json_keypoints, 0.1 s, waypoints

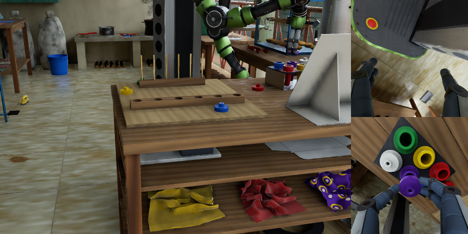R 538 135 948, -3 -3 -100, 47 -88 1, 38, tips 0 -27 145, 12 27 146, -12 28 147. L 37 206 525, -38 -14 -91, -86 -31 41, 126, tips 0 75 145, 12 -74 147, -12 -74 146. Base. Camera 1486 -1169 1179, -76 55 -33, 58 81 1
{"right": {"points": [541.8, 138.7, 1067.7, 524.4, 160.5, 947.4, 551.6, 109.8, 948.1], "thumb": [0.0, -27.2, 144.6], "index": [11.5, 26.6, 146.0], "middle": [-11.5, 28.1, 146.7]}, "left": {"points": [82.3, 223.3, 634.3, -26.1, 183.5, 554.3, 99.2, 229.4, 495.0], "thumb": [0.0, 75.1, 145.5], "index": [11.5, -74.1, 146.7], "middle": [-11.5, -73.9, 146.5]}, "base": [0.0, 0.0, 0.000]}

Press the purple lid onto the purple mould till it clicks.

{"right": {"points": [560.2, 148.2, 1029.7, 533.2, 155.1, 911.0, 553.8, 116.9, 912.0], "thumb": [0.0, -16.2, 142.6], "index": [11.5, 17.2, 143.6], "middle": [-11.5, 16.1, 143.7]}, "left": {"points": [82.5, 223.2, 634.3, -25.9, 183.4, 554.4, 99.4, 229.4, 495.0], "thumb": [0.0, 75.2, 145.4], "middle": [-11.5, -74.1, 146.4]}, "base": [0.3, 0.6, 0.001]}
